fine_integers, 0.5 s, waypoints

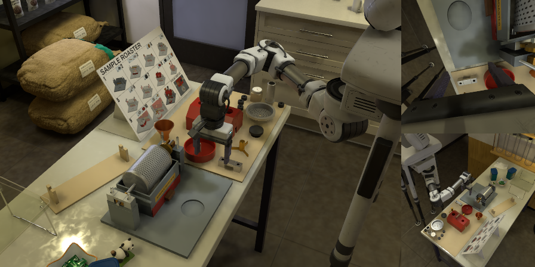R 555 196 131, 0 0 -100, 99 12 0, 89. Base. Camera 73 991 947, 43 -66 -62, -84 -55 0
55471,19583,13129,-20826,-23517,-79,8859,0,0,0

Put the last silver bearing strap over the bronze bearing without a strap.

53965,9707,6614,-20806,-23480,24,8859,20,3,0
